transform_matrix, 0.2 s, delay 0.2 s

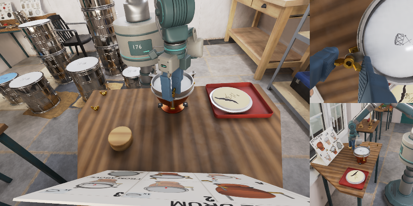R 661 156 157, 0 0 -100, -77 63 0, 39. Base. Camera 1077 106 476, -75 -5 -66, 2 99 -10
matrix: -0.633 -0.774 0.001 0.661 -0.774 0.633 -0.002 0.156 0.001 -0.002 -1.000 0.157; gripper: 0.039
base: 0.000 0.000 0.000

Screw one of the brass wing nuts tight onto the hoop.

matrix: -0.994 -0.113 0.003 0.674 -0.113 0.994 -0.001 0.162 -0.003 -0.001 -1.000 0.156; gripper: 0.033
